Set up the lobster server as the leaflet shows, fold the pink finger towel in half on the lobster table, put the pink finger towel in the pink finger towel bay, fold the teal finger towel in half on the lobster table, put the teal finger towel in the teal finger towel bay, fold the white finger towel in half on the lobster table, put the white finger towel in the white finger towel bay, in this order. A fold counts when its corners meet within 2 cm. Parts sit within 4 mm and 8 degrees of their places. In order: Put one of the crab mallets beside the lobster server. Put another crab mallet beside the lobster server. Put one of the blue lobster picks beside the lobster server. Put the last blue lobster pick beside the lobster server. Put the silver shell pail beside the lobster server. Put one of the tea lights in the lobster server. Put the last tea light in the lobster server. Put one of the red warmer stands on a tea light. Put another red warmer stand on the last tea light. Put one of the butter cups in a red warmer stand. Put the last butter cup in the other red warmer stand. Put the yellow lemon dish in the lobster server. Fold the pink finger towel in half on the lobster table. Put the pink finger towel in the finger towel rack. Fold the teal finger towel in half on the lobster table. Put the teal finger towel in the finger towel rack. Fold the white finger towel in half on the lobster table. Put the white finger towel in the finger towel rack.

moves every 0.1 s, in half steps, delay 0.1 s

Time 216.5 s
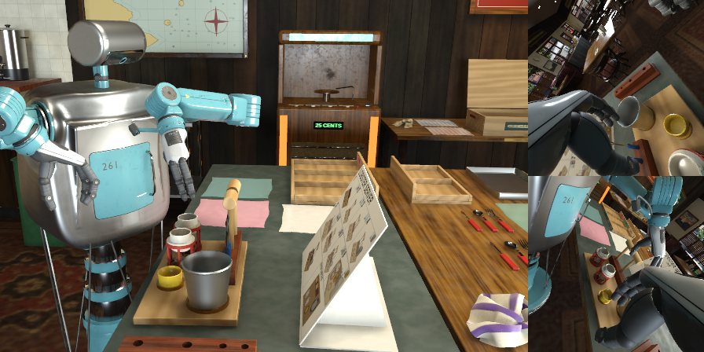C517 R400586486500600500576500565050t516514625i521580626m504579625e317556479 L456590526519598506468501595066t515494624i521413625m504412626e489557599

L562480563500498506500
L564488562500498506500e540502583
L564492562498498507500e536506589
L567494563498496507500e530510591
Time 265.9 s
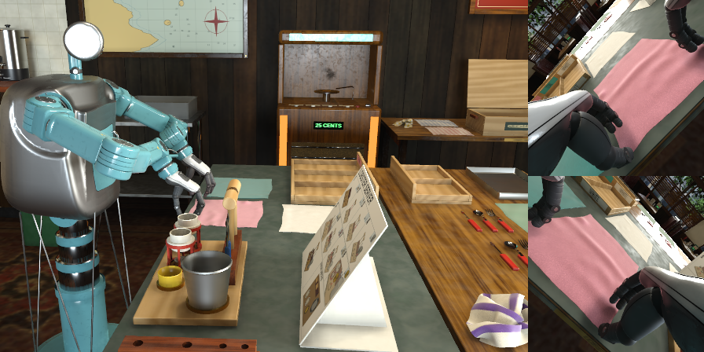C517 R441643621495600498600505497035t515521624i521572625m504572625e408580551 L445643670495600503401495512036t515479624i521428625m504427625e409599744

R549502496 L554500496499500496500e513488491
R550500494499500496500 L553502498499500496500e513488491
R550500494 L553502498499500496500
R548500494 L552500495499500496500
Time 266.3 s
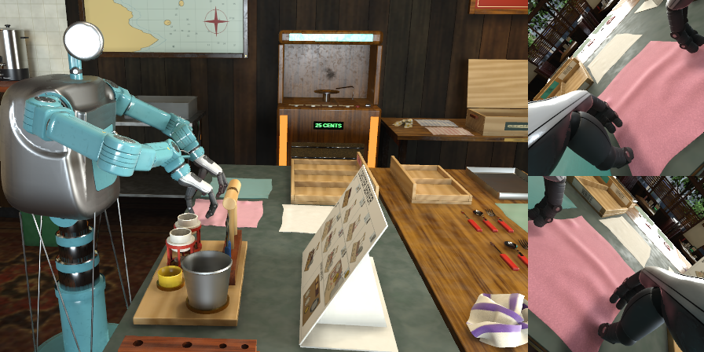C517 R452644620497600498600503497035t515521624i521572625m504572625e409579552 L457643669498600503401497513036t515479624i521428625m504427625e412597741

R547500496501500496500 L551500497499500496500
R540506498 L545506497
R532516497 L532514497499502498500
R520518498499500498500 L520518498
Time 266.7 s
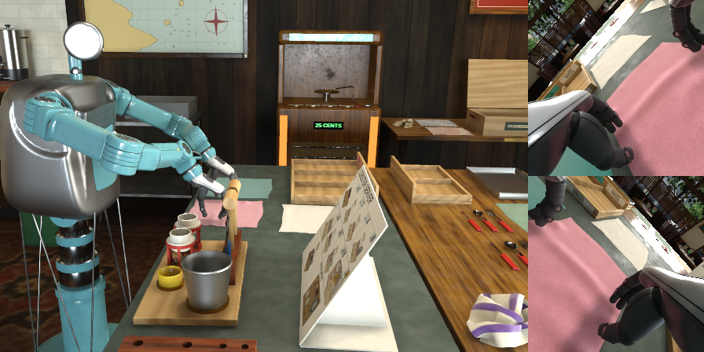C517 R461644619498600499600502497035t515521624i521572625m504572625e410579554 L467644668500600502401499513036t515479624i521428625m504427625e413596738

R508516500 L510520501501500498500
R500512500 L502514501
L500506500
hold
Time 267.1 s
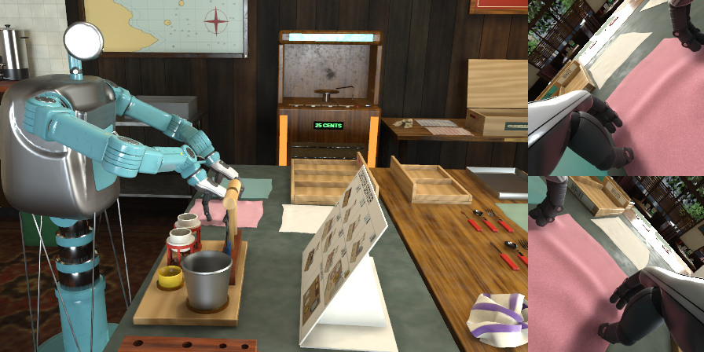C517 R463647619499600498600501497035t515521624i521572625m504572625e410581555 L469647668501600502401500513036t515479624i521428625m504427625e413597737

hold
hold
R502504501 L498502499
R503506503 L498506499
R501508504 L498510499
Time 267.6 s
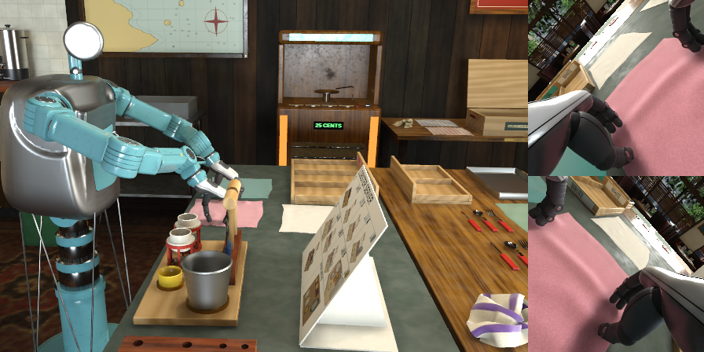C517 R463648619499600498600500497035t515521624i521572625m504572625e410581555 L469648668501600502401501513036t515479624i521428625m504427625e413598737

R501508502 L500510500
R500510500m500501500 L500510500
R500512500 L500512500
hold
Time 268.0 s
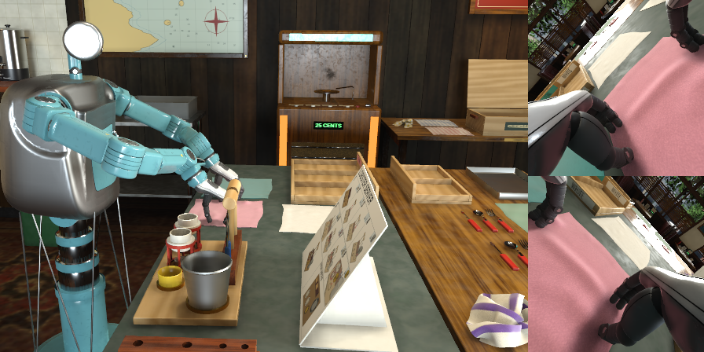C517 R464649619500600498600500497036t514521624i521572625m504572625e410582556 L469649668502600502401501513036t514479624i521428625m504427625e412598737

R500510500
Rt502501500i501501500 Lt501499500
L499510502t501494500i500503500m500501500
Lt501490498i500506499m500503499
R500508500 Lt502488498i500508499m500504499
Lt501491499i500507499
Lt500498500i500505499m500501500
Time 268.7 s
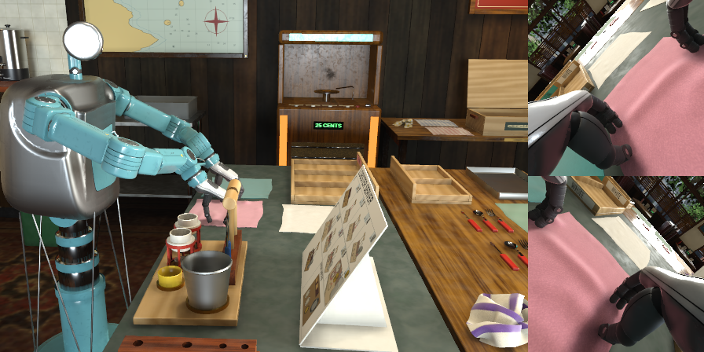C517 R464649619499600498600500497036t515521624i521572625m504572625e410582556 L469649668502600502401502513025t516470623i521430625m504431624e413598737

Rt502501500i500501501 Lt500502501i500504500
Lt500503501i500503500m500500501
Rm500501501 Lt500504501
Rt501504500i500497500m500497500 Lt500499500i500505499m500502500
Rt501505500i500494500m500495500 Lt501487496i500513497m500506498
Rm500495500 Lt502474491i499521494m500510497
